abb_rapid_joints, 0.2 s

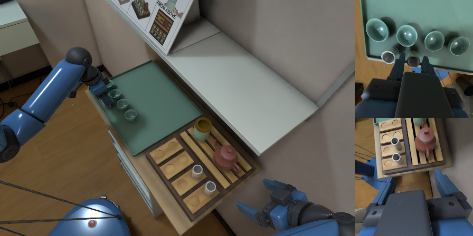R joints 12 38 58 40 -108 -102, 619 -188 164, -10 64 -76, 99 16 0, 94. L joints 35 -8 113 4 -95 -25, 366 392 57, 17 3 -99, 16 -99 0, 41. Torso joints 785. Base. Camera 326 -234 778, 29 48 -83, 89 -45 5
T_ROB_R: MoveAbsJ [11.5,38.1,58.2,39.6,-107.9,-101.9], vmax, fine, tool0;
T_ROB_R: g_MoveTo 94.0;
T_ROB_L: MoveAbsJ [34.5,-8.3,112.6,4.3,-95.3,-24.7], vmax, fine, tool0;
T_ROB_L: g_MoveTo 40.9;
Set_torso [784.9];
Set_base [0.0,0.0,0.0];

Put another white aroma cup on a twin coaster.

T_ROB_L: MoveAbsJ [34.5,-8.9,111.5,4.2,-93.3,-24.7], vmax, fine, tool0;
Set_base [-0.2,0.0,0.0];
